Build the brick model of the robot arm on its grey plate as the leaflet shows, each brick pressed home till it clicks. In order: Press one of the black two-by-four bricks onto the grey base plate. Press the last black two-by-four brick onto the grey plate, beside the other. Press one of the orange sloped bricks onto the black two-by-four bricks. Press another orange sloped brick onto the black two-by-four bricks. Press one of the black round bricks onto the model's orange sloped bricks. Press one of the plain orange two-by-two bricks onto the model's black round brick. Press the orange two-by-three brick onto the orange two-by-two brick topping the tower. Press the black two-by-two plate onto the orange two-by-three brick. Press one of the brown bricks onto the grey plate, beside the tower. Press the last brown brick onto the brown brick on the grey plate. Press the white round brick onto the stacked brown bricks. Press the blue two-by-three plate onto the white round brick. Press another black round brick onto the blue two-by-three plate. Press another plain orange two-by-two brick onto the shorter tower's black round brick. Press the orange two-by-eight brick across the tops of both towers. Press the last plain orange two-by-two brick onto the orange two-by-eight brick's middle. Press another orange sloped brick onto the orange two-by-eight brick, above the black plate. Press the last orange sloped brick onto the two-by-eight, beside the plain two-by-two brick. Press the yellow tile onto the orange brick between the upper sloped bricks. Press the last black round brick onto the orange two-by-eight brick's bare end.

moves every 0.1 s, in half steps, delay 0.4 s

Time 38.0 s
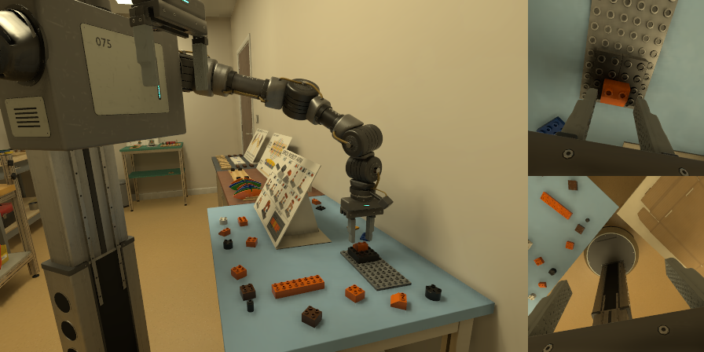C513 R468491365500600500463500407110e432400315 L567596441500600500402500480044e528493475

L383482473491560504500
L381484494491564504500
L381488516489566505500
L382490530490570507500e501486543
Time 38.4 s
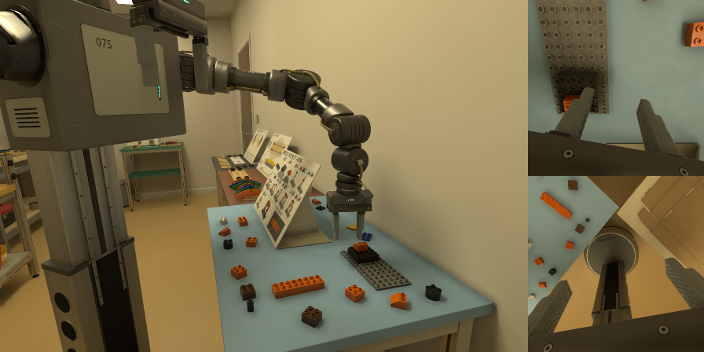C513 R468491364500600500463500407110e432400315 L553589429500600496400500506052e530486479

L388494543491568509500
L394496551493568510500
L397498559494568512500
L400500566495570511500
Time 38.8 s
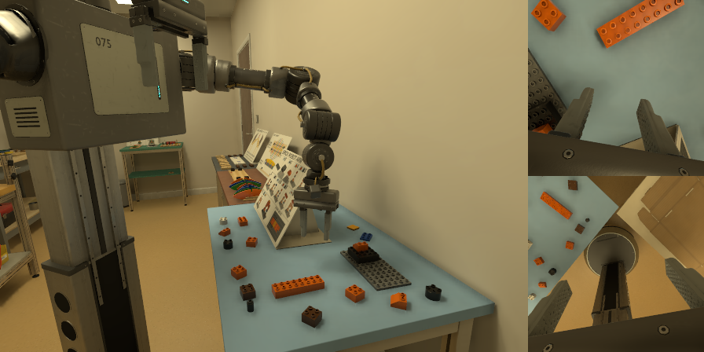C513 R468491364500600500463500407110e433400315 L532586426496600491410500543052e531483485

L406502574495570511500e495504531
L409506579496568512500e496502530
L412508587498568511500e492518533
L413508591501568512500e488536535
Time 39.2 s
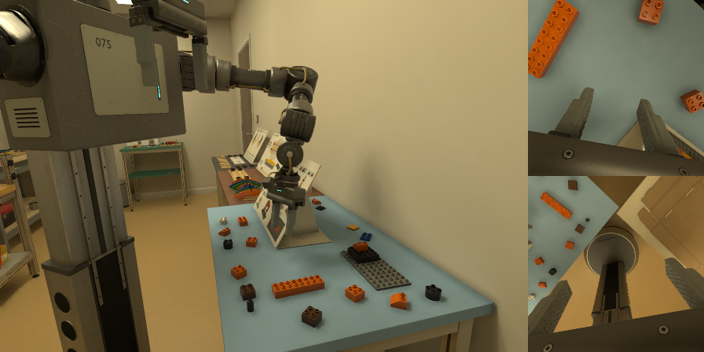C513 R468491364500600500463500407110e432400315 L507584436485598490444500583052e530482493

L418510595501566512500e485540535
L422512597503564510500e483548534
L424516600504560509500e480552531
L427516598504554509500e481548526
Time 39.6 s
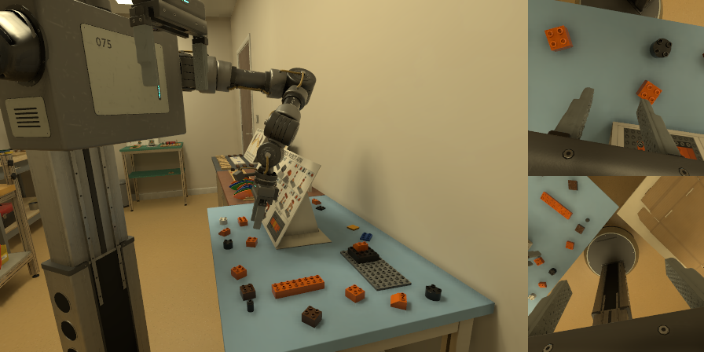C513 R468491365500600500463500407110e432400315 L488585452474597497490500599052e529484500

L437516591503546508500e475548527
L448514576503536505500e477546533
L463510555502524503500
L477508536501514502500
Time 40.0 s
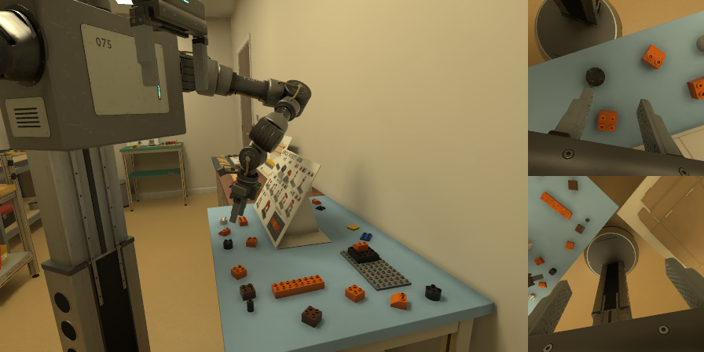C513 R468491365500600500463500407110e432400315 L474587469470595509529500596052e525493507

L488506521503508500500
L494504512
hold
L500500500500500500500
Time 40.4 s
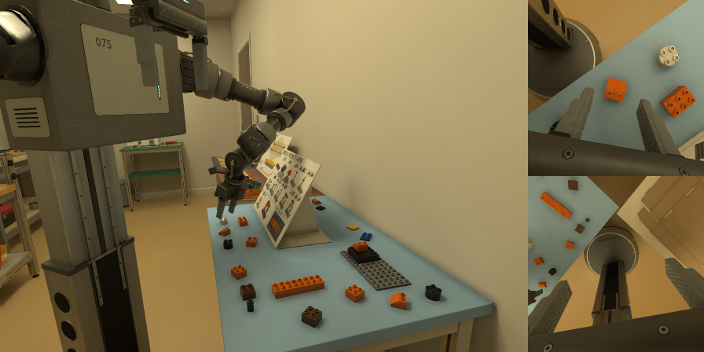C513 R468491365500600500463500407110e432400315 L461590487470593521557500582052e521502513

hold
L500500500
hold
L505510494
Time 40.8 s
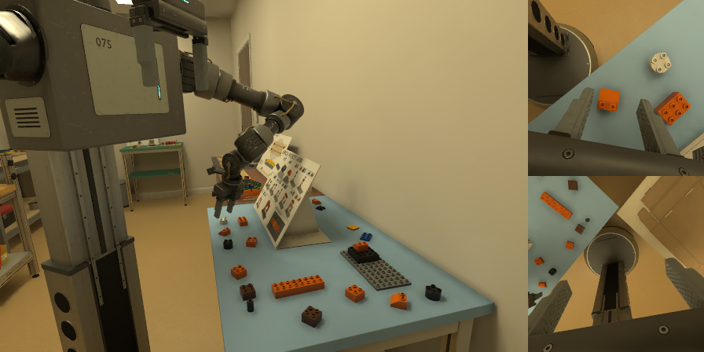C513 R468491364500600500463500407110e432400315 L459591490470593523560500580052e520503514

L516530481
L518548477500498500500
L513560484
L504558492
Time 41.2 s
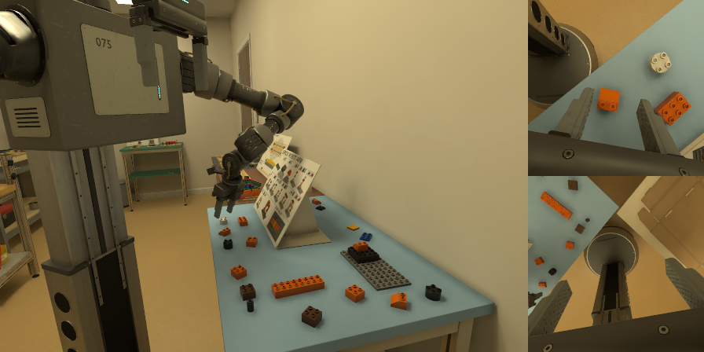C513 R468491365500600500463500407110e432400315 L459591490470593523560500580052e520503514

L502542496
L500526500
L500514500
L500508500
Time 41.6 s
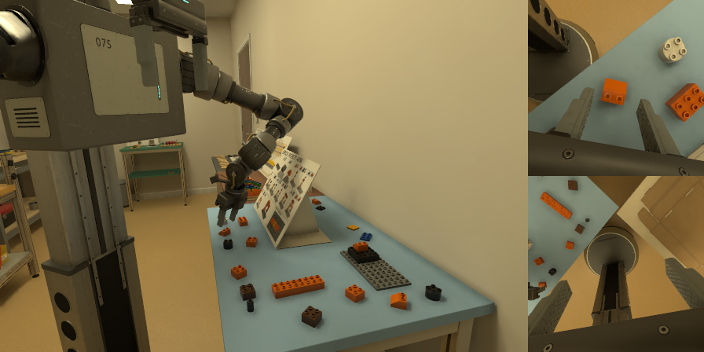C513 R468491364500600500463500407110e432400315 L462600487470593523560500580052e519508512

hold
hold
hold
L500498500500500500468
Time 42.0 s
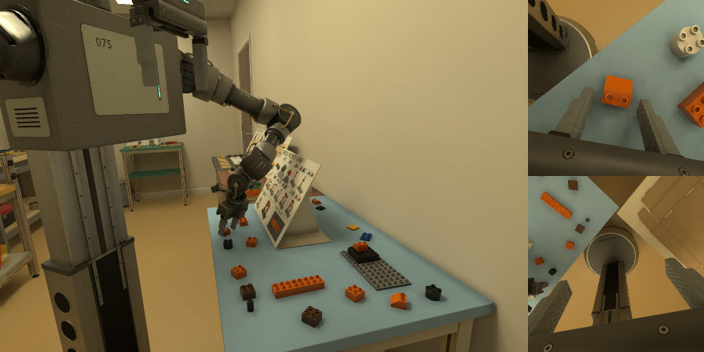C513 R468491365500600500463500407110e432400315 L462606486470593523560500580052e517511512

hold
hold
hold
hold
hold
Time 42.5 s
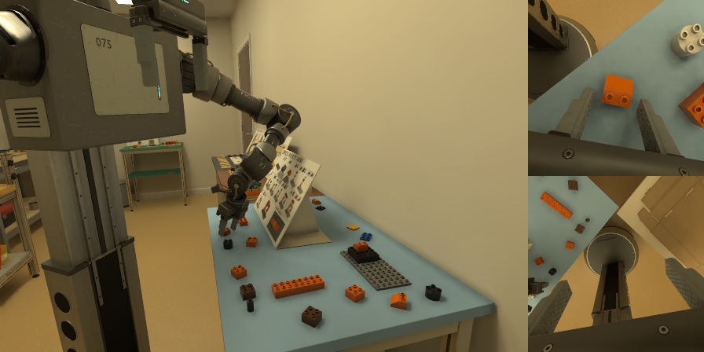C513 R468491365500600500463500407110e432400315 L463607486470593522560500580052e517512512

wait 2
L500486500
L502472499
L511456495500502500500e518468497
L524446493500504500500e523454491
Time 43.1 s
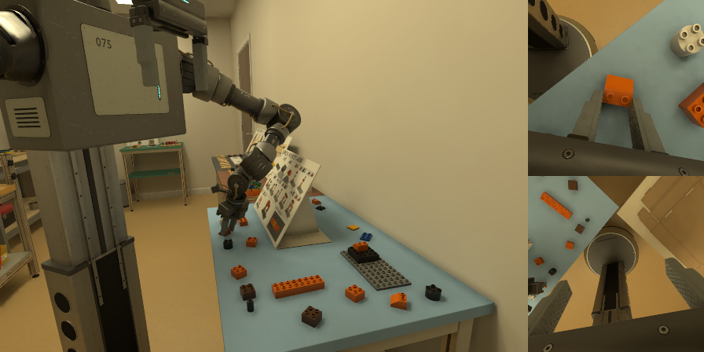C513 R468491365500600500463500407110e432400315 L463607486470593523560500580031e517512512

L550434484500512500500e532438482
L569432476501518502500e534430476
L566444465501518502500e529442462
L553460460500514500500
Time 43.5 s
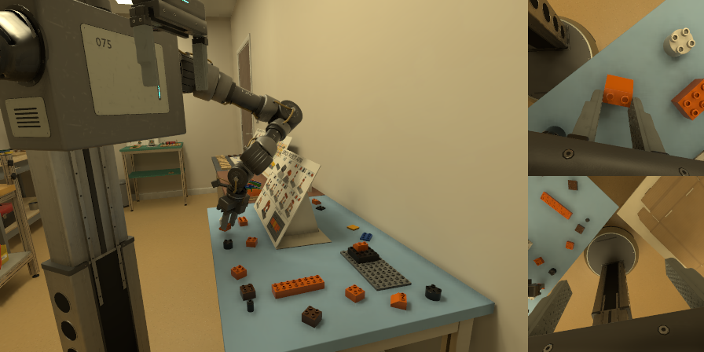C513 R468491365500600500463500407110e432400315 L464600486470593522560500580031e518508512

L533478464502510499500
L521490475
L509496489500502500500
hold
